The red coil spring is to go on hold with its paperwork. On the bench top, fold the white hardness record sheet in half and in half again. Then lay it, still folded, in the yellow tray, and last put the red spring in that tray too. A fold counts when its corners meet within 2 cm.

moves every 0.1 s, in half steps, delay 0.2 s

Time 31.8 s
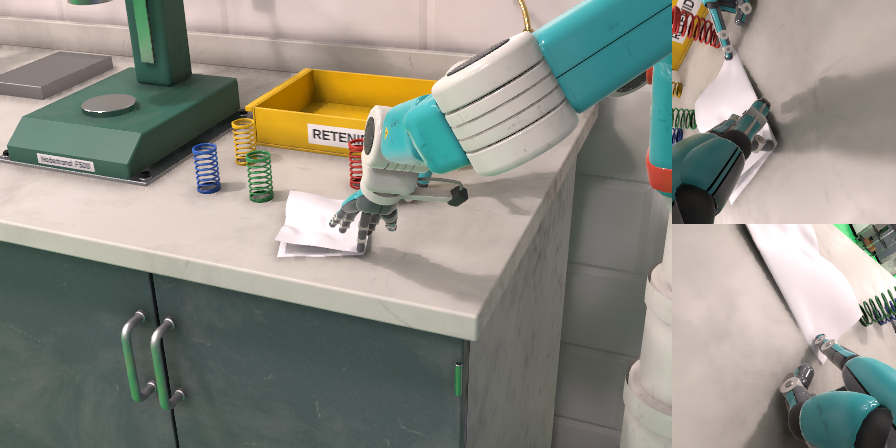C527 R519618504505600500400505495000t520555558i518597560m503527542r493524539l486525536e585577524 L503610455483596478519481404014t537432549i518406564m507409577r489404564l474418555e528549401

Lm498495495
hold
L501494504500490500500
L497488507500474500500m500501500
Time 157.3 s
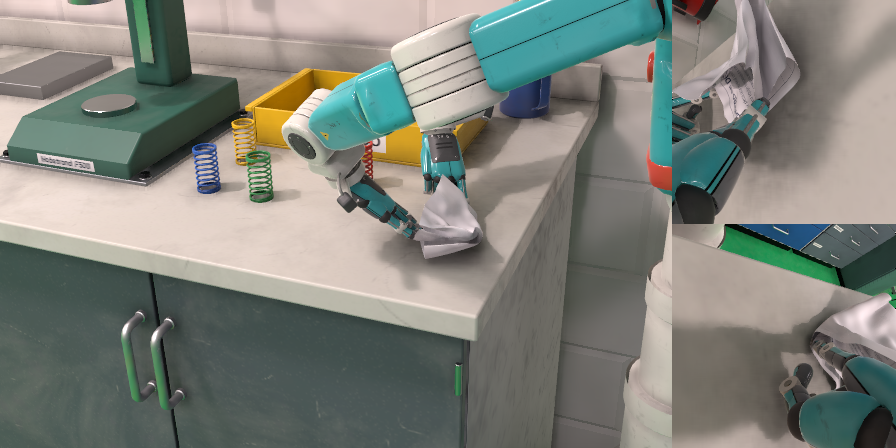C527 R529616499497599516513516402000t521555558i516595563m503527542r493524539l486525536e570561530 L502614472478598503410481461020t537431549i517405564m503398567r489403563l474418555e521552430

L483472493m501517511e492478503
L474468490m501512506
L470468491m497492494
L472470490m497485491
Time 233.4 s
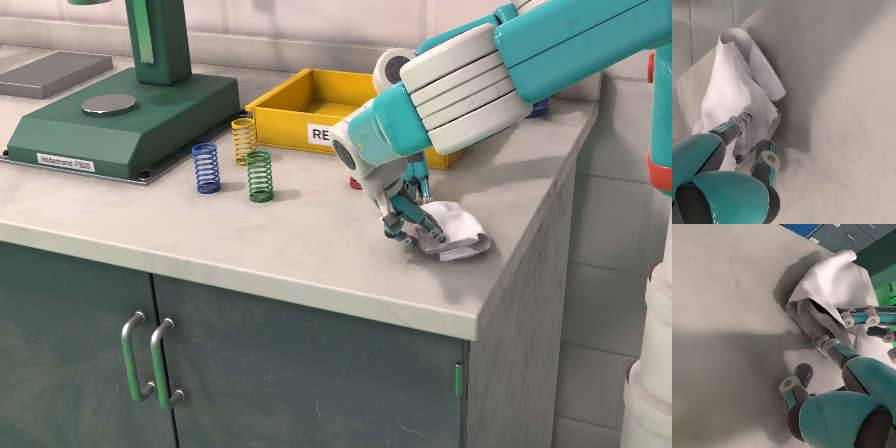C527 R518616501498599516513516402000t521555558i517597561m503527542r493524539l486525536e562561519 L508614467464592514417475450036t521445559i516403561m500396563r494475539l486475536e522550414

R503500504
R503494506
R502488514i499485514
R500484522i500489510
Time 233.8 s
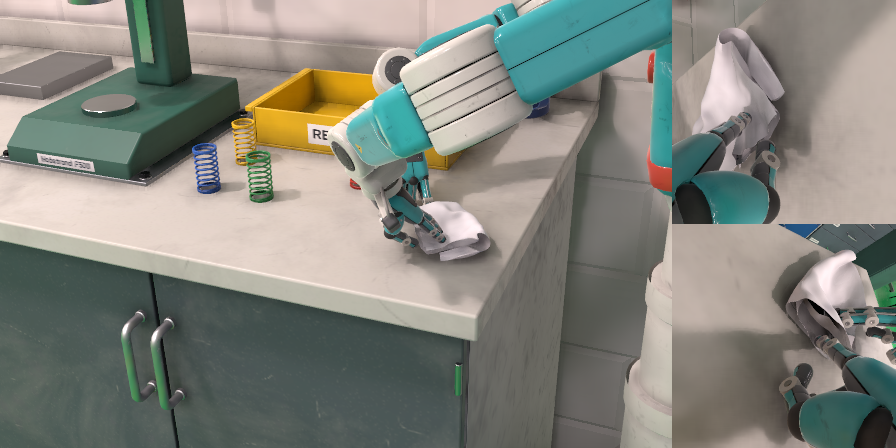C527 R518615501498599516513516402000t521555558i517594565m503527542r493524539l486525536e562561520 L507614467464592514417475450036t520445559i516402560m500396563r494475539l486475536e522550415

R498474525
R499466520i501499501
R500466512i501506495
R501470506i500507494 Lm503503504
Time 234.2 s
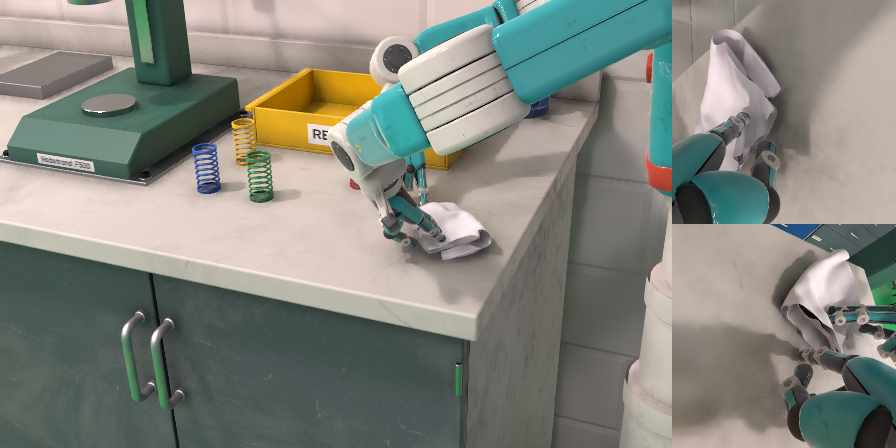C527 R517611506497598518513518402000t521555558i517584574m503527542r493524539l486525536e562558523 L507614468464592514417475450036t520445559i515402560m500396563r494475539l486475536e522550414

R502482502i500505495
Ri500503497
hold
Ri500501499
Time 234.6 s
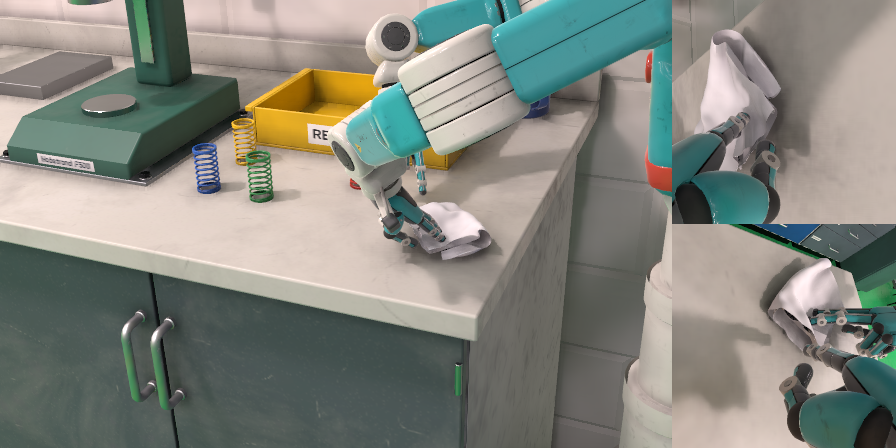C527 R516607506497598518513518403000t521555558i517591568m503527542r493524539l486525536e563557525 L507614468464592514417475450036t520445559i515402560m500396563r494475539l486475536e522550414

hold
R499492492
R489482480
R485480472
R487488470
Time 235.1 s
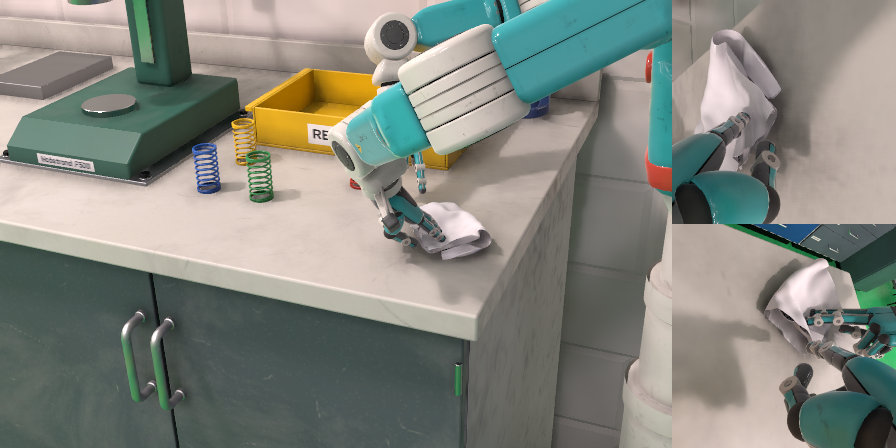C527 R514605504497598518513519403000t521555558i517592567m503527542r493524539l486525536e561556523 L507614468464592514417475450036t520445559i515402560m500396563r494475539l486475536e522550414

R494494475
hold
hold
hold
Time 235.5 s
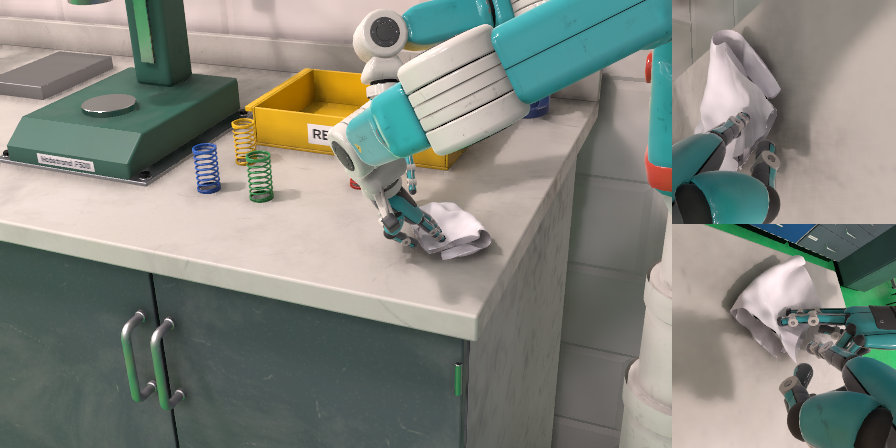C527 R512604500497598518513519403000t521555558i517592567m503527542r493524539l486525536e559555520 L507614467464592514417475450036t520445559i515402560m499396563r494475539l486475536e522550414

L504498499
L508494497
L510490496
L513488496
L516490497
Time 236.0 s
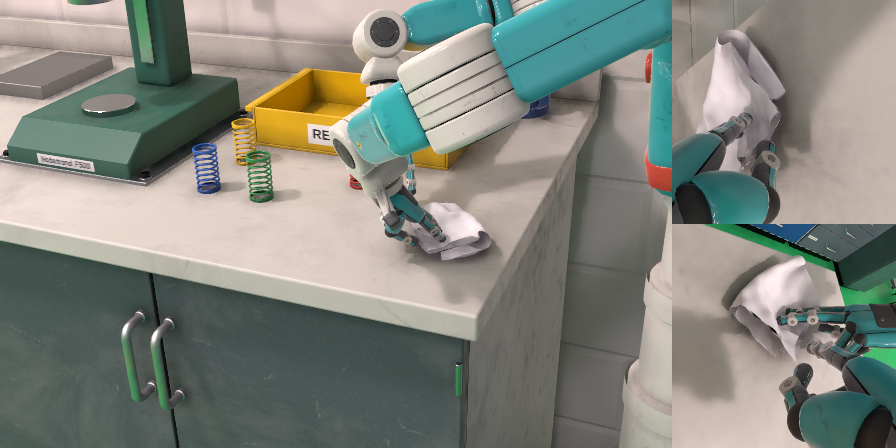C527 R512604500497598518513519403000t521555558i517592567m503527542r493524539l486525536e559555520 L508613467463592513417474450034t520445559i517404563m501398566r494475539l486475536e522549413

L514494500
L510496500
hold
hold
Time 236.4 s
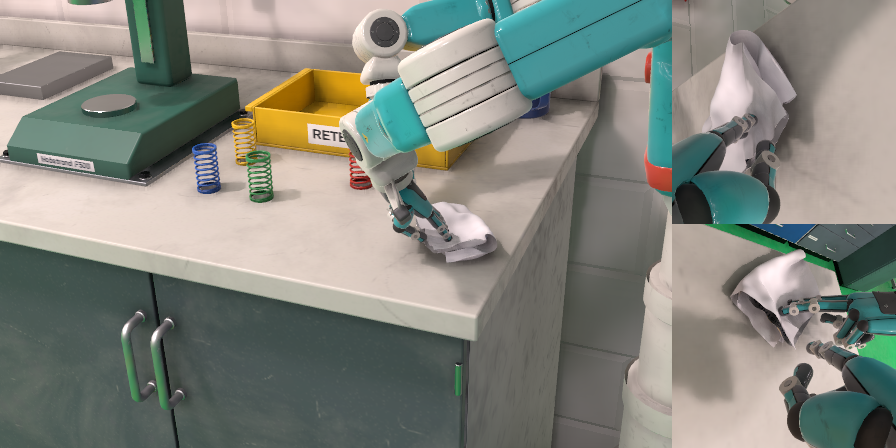C527 R512604500497598518513519403000t521555558i517592567m503527542r493524539l486525536e559555520 L510612467463592513417473451033t520445559i518405564m503399567r494475539l486475536e522549412

hold
Ri500503497m500499508
Rm500502511
Rm500503511
Rm500505512
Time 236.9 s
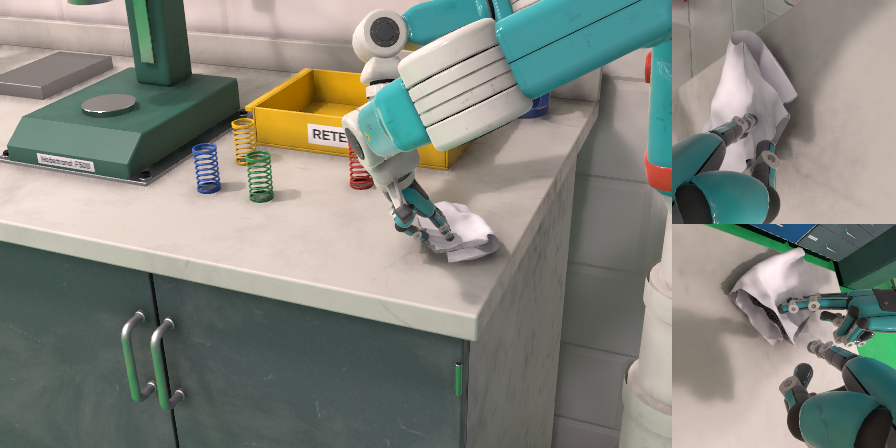C527 R512604500497598518513519403000t521555558i517594565m503526549r493524539l486525536e559555520 L510611467462592513417473451033t520445559i518405564m503399567r494475539l486475536e522548412

Rm500507511
Rm500508511
Rm500510510
Rm500512509
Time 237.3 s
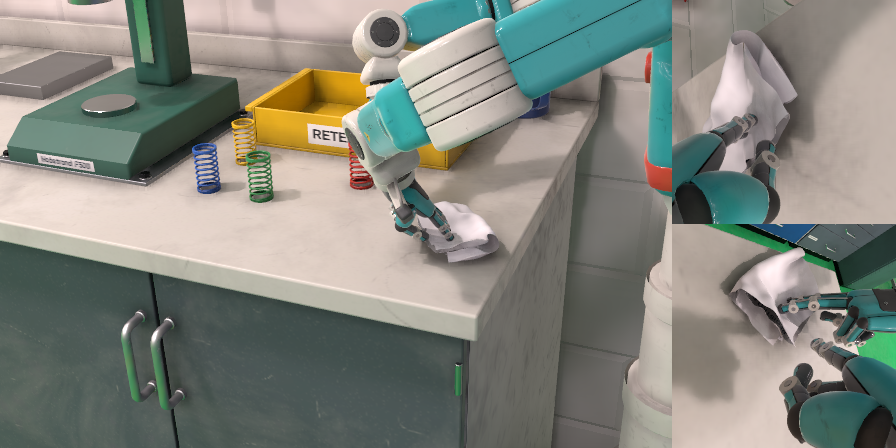C527 R512604500497598518513519403000t521555558i517595564m503533563r493524539l486525536e559555520 L510611467463592513417473451033t520445559i518405564m503399567r494475539l486475536e522548412

Rm500514508
Rm500515506
Rm500516505
Rm500517502
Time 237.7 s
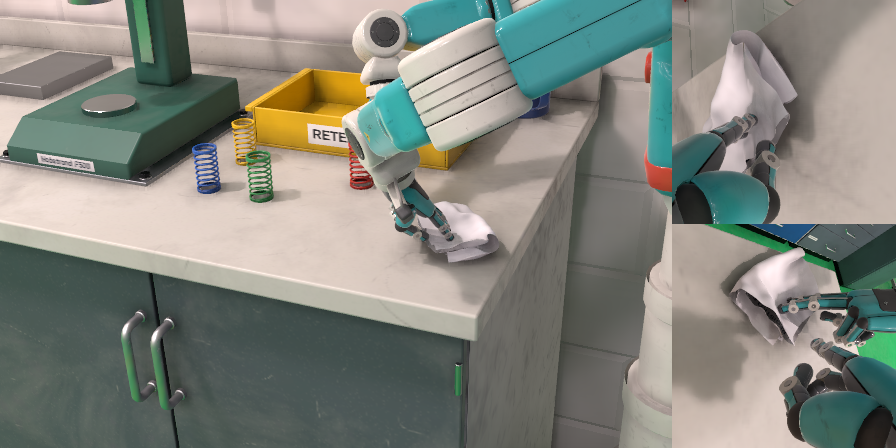C527 R512604500497598518513519403008t521555558i517595564m503549574r493524539l486525536e559555520 L510611467463592513417473451033t520445559i518405564m503399567r494475539l486475536e522548412

Rm500518500
R508498509499498504500m500517499 L504500499
R510498523498498512500m500513499 L502504500
R514502534497496519500m500509500 L500506502
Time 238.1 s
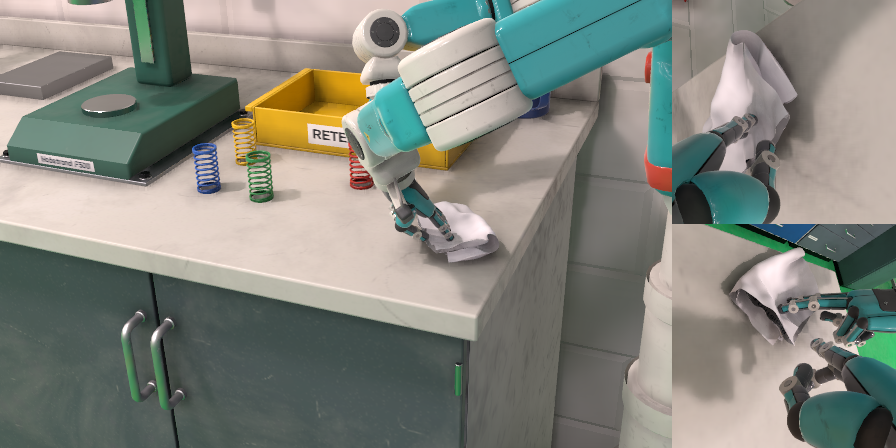C527 R513604501495598518513518403020t521555558i517595564m503574576r493524539l486525536e559556521 L510612467463592513417473451033t520445559i518405564m503399567r494475539l486475536e522549412

R515506540498496523500m500507500 L497504505
R516516534496496523500m500507500 L493502505
R516528522495496521500m500507499 L488502504
R512532512497496517500m500507499 L488502504
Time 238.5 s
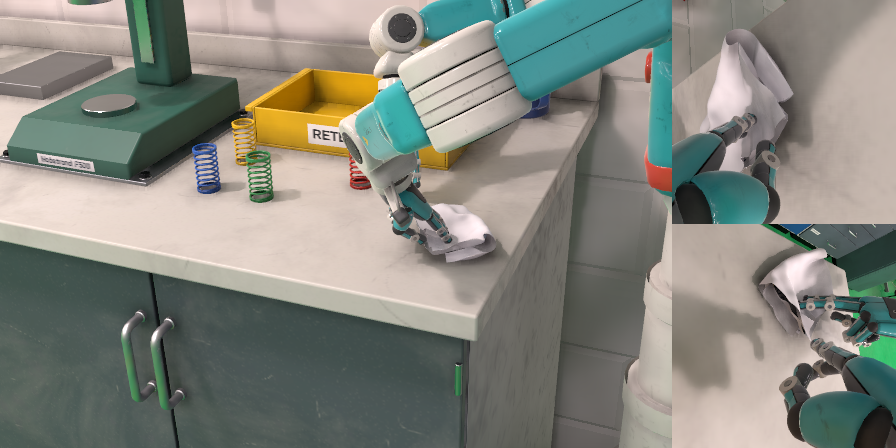C527 R514606508481597515513518402024t521555558i517595564m503583576r493524539l486525536e566558529 L509613467463592513417473451034t520445559i518405563m502398566r494475539l486475536e522549413

R509526507500498510500m500507498 L492502503
R509516503501498506500m500506498 L496500503
Rm499506497 L498500500
Rm499506496
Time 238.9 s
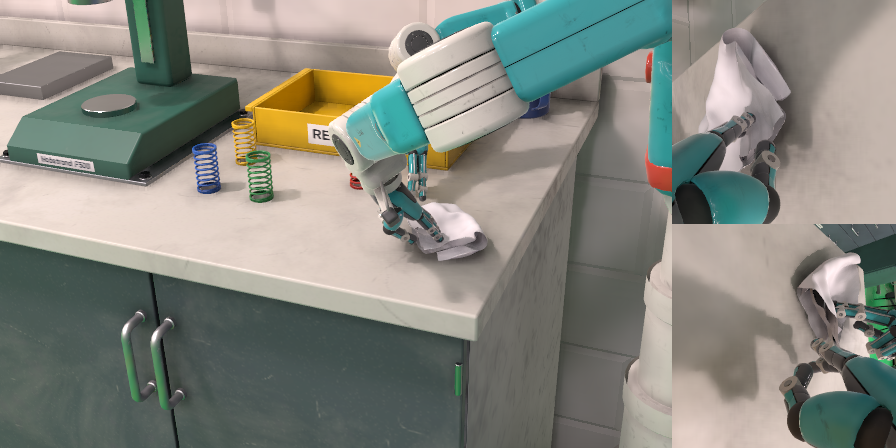C527 R516612510472595514514518403029t521555558i517595564m503592574r493524539l486525536e570561530 L507613468463592513417474451034t520445559i518404563m502397565r494475539l486475536e522550415

Rm500506496
Rm500505496
Rm500504497
hold
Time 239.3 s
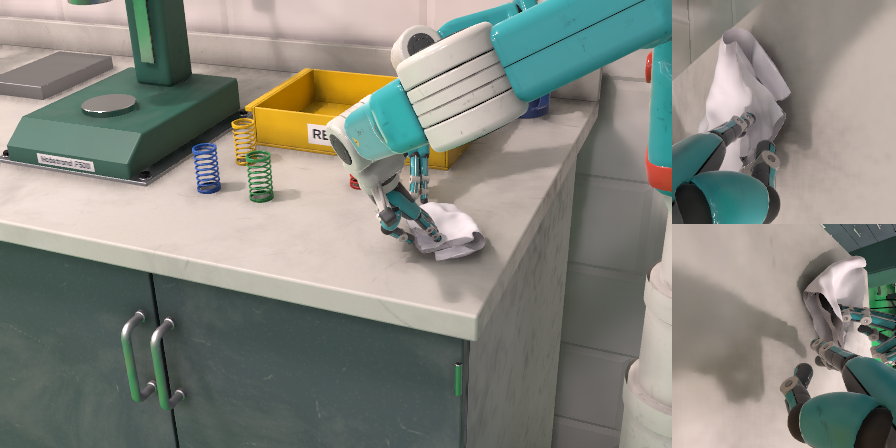C527 R516612510472595514514518403034t521555558i517595564m503601567r493524539l486525536e570562530 L507613468463592513417474451034t520445559i518404563m502397565r494475539l486475536e522550415

R502500498
hold
R502498498
hold
hold
